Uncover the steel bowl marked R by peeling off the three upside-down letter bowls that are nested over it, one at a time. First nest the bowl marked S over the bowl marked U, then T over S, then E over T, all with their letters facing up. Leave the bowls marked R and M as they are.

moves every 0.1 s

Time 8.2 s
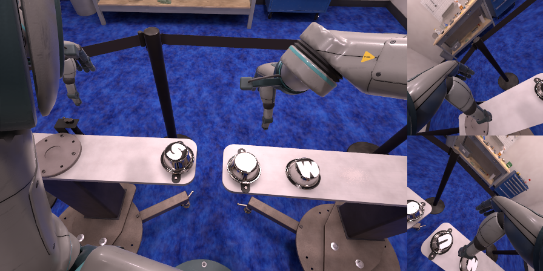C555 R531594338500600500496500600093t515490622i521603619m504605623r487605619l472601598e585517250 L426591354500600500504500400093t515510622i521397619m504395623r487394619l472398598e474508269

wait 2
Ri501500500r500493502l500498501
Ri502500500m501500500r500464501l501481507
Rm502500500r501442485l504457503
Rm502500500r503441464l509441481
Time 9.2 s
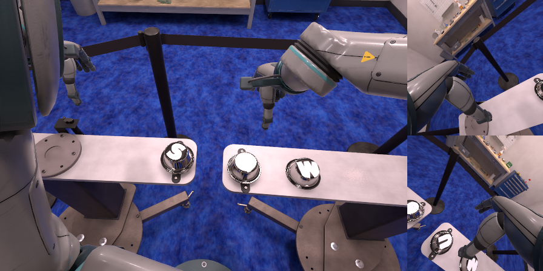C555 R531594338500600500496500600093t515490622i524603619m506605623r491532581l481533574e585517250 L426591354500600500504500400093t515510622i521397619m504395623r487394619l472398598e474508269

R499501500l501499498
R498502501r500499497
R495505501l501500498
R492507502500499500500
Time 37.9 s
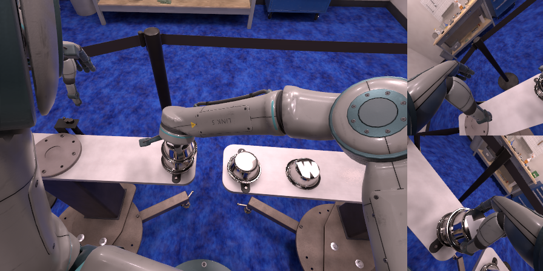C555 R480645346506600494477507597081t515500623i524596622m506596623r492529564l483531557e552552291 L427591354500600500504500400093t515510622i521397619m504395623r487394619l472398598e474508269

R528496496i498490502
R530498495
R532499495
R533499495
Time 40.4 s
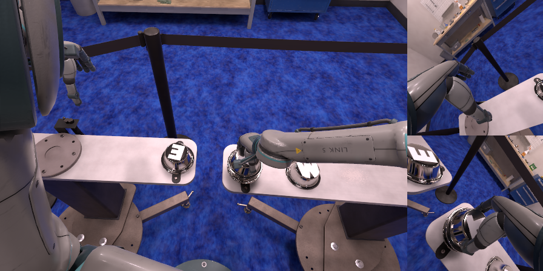C555 R532656338506600494477507597081t515501623i523596621m506596624r492529564l483531557e591551277 L426591354500600500504500400093t515510622i521397619m504395623r487394619l472398598e474508269

R501503499
R501506499
R501507499
R501509500
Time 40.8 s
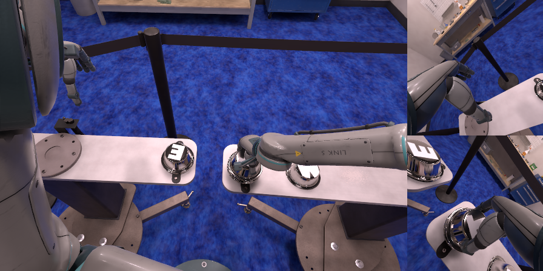C555 R533658337506600494477507597081t515501623i523596621m506596624r492529564l483531557e591553278 L426591354500600500504500400093t515510622i521397619m504395623r487394619l472398598e474508269

R500509501
R500509500
R501508500
R501506500
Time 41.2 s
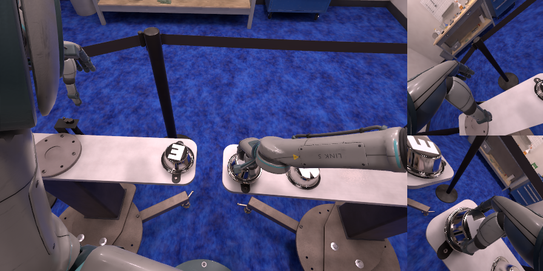C555 R533662338506600494477507597081t515501623i523596621m506596624r492529564l483531557e591555279 L426591354500600500504500400093t515510622i521397619m504395623r487394619l472398598e474508269

R500503500i499491502m500483500
hold
hold
R500501499t501518500i500496501m500491500r500500499
Rt500499500i500499500m501500500r500500501
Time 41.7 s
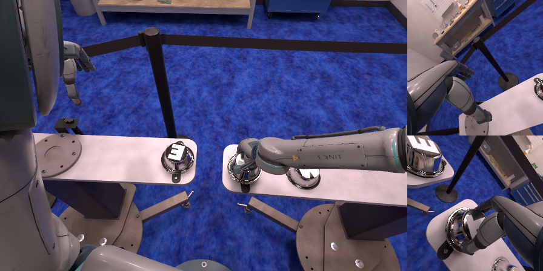C555 R533663338506600494477507597081t515501623i524597621m506597623r492529564l483531557e591556279 L426591354500600500504500400093t515510622i521397619m504395623r487394619l472398598e474508269

Rt500498500i500502499m500502500r499500500
Rt500496500i500503499m500504500r500500499
Rt500495500i500507498m500506500r500500503l500500502
Rt500494500m500506500l499500508
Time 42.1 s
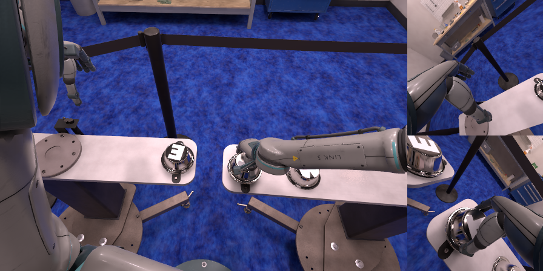C555 R533663337506600494477507597093t515495623i524602619m506603624r492529567l483531558e591556279 L426591354500600500504500400093t515510622i521397619m504395623r487394619l472398598e474508269

Rt500495499i500503499r499502509l499500506
Rl499501509
Rt500498499m500500499r499502506l500501506
Rl500501502
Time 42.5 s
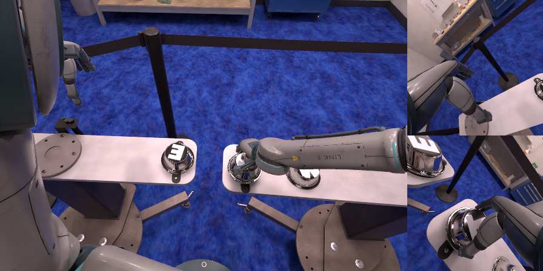C555 R533663337506600494477507597093t515491622i524604619m506605623r491531576l482532567e591556279 L426591354500600500504500400093t515510622i521397619m504395623r487394619l472398598e474508269

Rr500501503l500501502
Rr500500502l500501502
Rl500500503
hold
R499498501e502502499
R499495501
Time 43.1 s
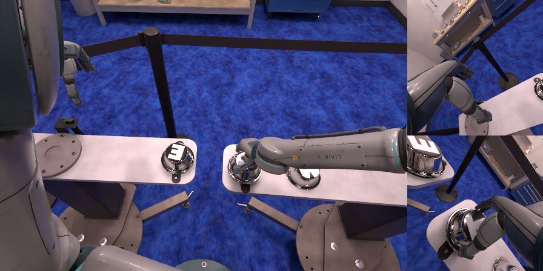C555 R533662338506600494477507597093t515490622i524604619m506605623r491531578l482532570e591556279 L427591354500600500504500400093t515510622i521397619m504395623r487394619l472398598e474508269

R500493500
R501489500
R501486500
R501483500
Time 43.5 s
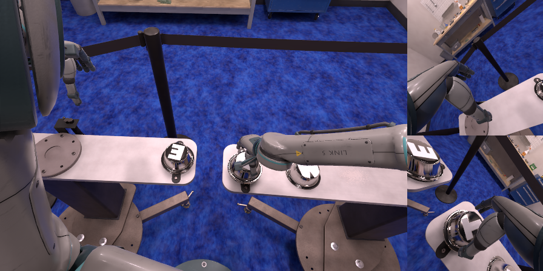C555 R533657338506600494477507597093t515490622i524604619m506605623r491531578l482532570e591553278 L426591354500600500504500400093t515510622i521397619m504395623r487394619l472398598e474508269

R501480499501500501500
R496480500
R488482502501500501500
R479486504
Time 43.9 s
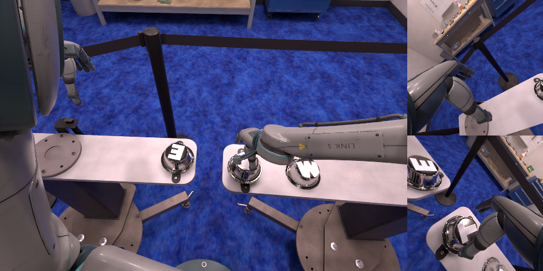C555 R530649338505600496477505597093t515490622i524604619m506605623r491531578l482532570e591548276 L426591354500600500504500400093t515510622i521397619m504395623r487394619l472398598e474508269

R473492505500500501500
R469496505501500501500e483503513
R468499505e482506514
R467500505501500501500
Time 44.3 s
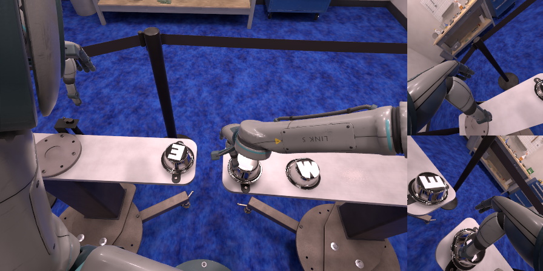C555 R516647340504600497477504597093t515490622i524604619m506605623r491531578l482532570e584548281 L426591354500600500504500400093t515510622i521397619m504395623r487394619l472398598e474508269

R465499505501500501500
R462499505501500501500
R463499506502500501500
R464499506
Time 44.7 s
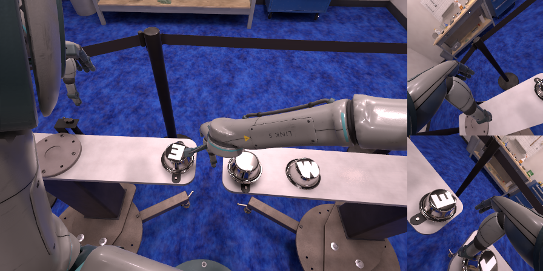C555 R501647343502600499477502597093t515490622i524604619m506605623r491531578l482532570e572550286 L427591354500600500504500400093t515510622i521397619m504395623r487394619l472398598e474508269

R465499506501500502500
R466501506501500502500
R467503506
R468505505501500501500e475513508
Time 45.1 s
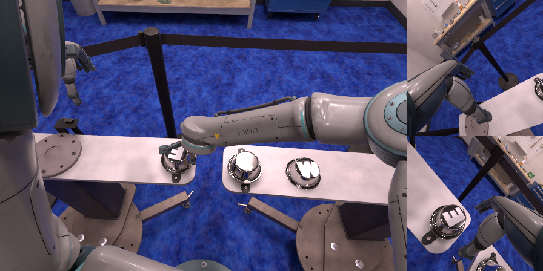C555 R486648345501600499477501597093t515490622i524604619m506605623r491531578l482532570e561553290 L426591354500600500504500400093t515510622i521397619m504395623r487394619l472398598e474508269

R469505504e477512506
R474509503e478513505
R481515502e483514504
R489519501501500500500e487516504
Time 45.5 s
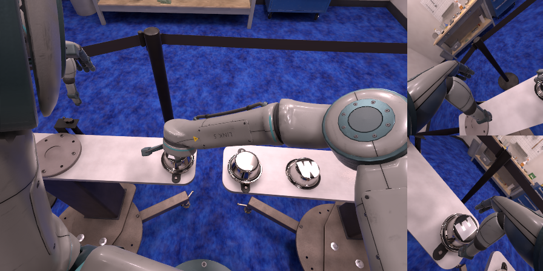C555 R476653346500600500477500597093t515490622i524604619m506605623r491531578l482532570e552559293 L427591354500600500504500400093t515510622i521397619m504395623r487394619l472398598e474508269

R496521501
R500521500
R501518500
R501515501t500504501i500498501m500497501
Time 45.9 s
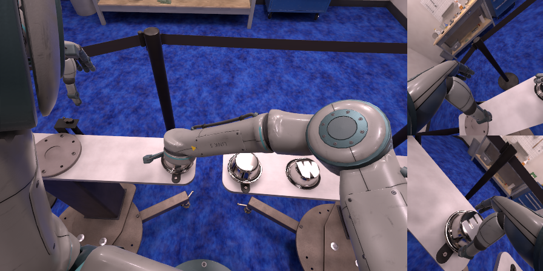C555 R475661347500600500477500597093t515490622i524604619m506605623r491531578l482532570e549565294 L426591354500600500504500400093t515510622i521397619m504395623r487394619l472398598e474508269

R500512501t500511502i500495502m500494501r500499497l501500499
R500509500t500505501i500498501m500497501r500500499l501500501
R501505500t500515501i499494502m500492501r500500497l501500498
R501503500t500502500i500497501m500498500r500501500l500501501
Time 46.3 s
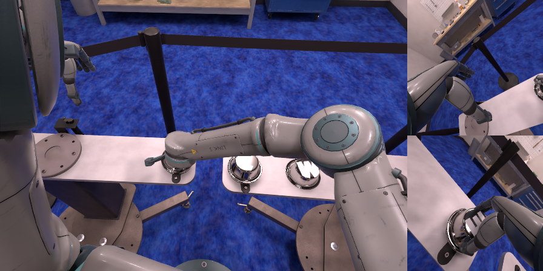C555 R475664347500600500477500597085t515498623i524599621m506598624r491531577l482532569e548567294 L426591354500600500504500400093t515510622i521397619m504395623r487394619l472398598e474508269

Rt500510501i500494502m500495500r500499496l501500497
Rt500501500i500498500m500500499r500499496l502499496
Rt500497499i500501499m500503499r500499496
R500501500t500496499r500499496l501500498
Rt500506501i499498501m500498501r500500498l500500501
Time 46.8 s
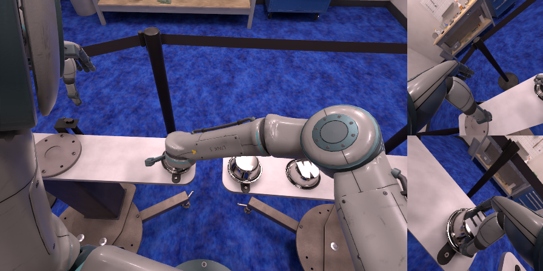C555 R475665347500600500477500597090t515495622i524600620m506600623r492530573l483531564e548568294 L426591354500600500504500400093t515510622i521397619m504395623r487394619l472398598e474508269

Rt501520501i499490502m500490501r500500497l500501500
Rt501533500i499484503m500483501r500499496l501500498
Rt501532499i499485503m500485500l501500496
R500500500t502534497i499484502m500484499r500499496l501500496
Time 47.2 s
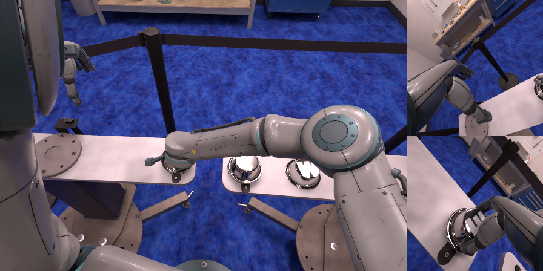C555 R475665347500600500477500597083t515499623i524597621m506597624r492529570l483531562e548568294 L426591354500600500504500400093t515510622i521397619m504395623r487394619l472398598e474508269

Rm500484499r500499496l501500497
Rr500499496l500500497
Rr500500496
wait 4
R500499500
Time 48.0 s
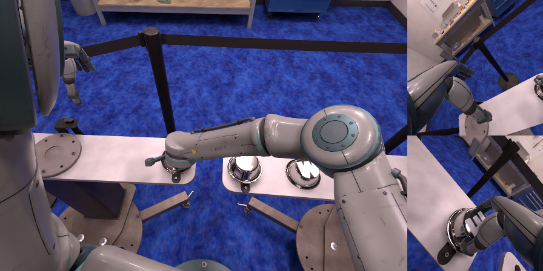C555 R475665347500600500477500597082t515499623i524596621m506596623r492529565l483531557e548567294 L426591354500600500504500400093t515510622i521397619m504395623r487394619l472398598e474508269

R500498500
R500497500
R500496500
R500494501
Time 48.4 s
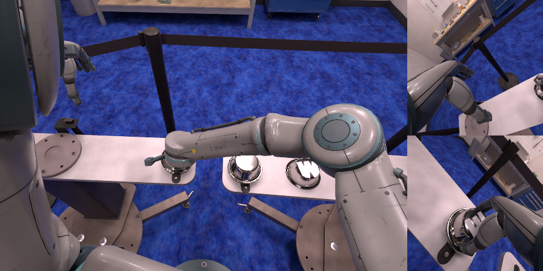C555 R475664346500600500477500597082t515499623i524596621m506596623r492529565l483531557e548567294 L426591354500600500504500400093t515510622i521397619m504395623r487394619l472398598e474508269

R500493501
R500493501
R500493500
R499492500
